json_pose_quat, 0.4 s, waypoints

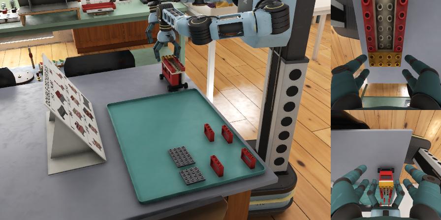R 471 -241 918, -8 34 -94, -97 -22 1, 80, tips 19 -48 131, 19 48 131, -19 48 131, -19 -48 131. L 444 -123 872, -1 0 -100, 98 20 -1, 79, tips 19 48 131, 19 -48 131, -19 -46 131, -19 46 131. Base. Camera 574 1417 1510, -6 -85 -52, -100 9 -3
{"right": {"position": [0.471, -0.241, 0.918], "rotation": [0.107, -0.770, 0.614, 0.139], "gripper": 0.080, "thumb": [0.019, -0.048, 0.131], "index": [0.019, 0.048, 0.131], "middle": [-0.019, 0.048, 0.131], "ring": [-0.019, -0.048, 0.131]}, "left": {"position": [0.444, -0.123, 0.872], "rotation": [0.004, -0.631, -0.776, 0.005], "gripper": 0.079, "thumb": [0.019, 0.048, 0.131], "index": [0.019, -0.048, 0.131], "middle": [-0.019, -0.046, 0.131], "ring": [-0.019, 0.046, 0.131]}, "base": [0.000, 0.000, 0.000]}

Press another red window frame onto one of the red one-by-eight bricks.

{"right": {"rotation": [0.107, -0.770, 0.614, 0.138], "thumb": [0.019, -0.049, 0.131], "ring": [-0.019, -0.047, 0.131]}, "left": {"position": [0.439, -0.096, 0.915], "thumb": [0.019, 0.047, 0.131], "index": [0.019, -0.047, 0.131], "middle": [-0.019, -0.047, 0.131]}}
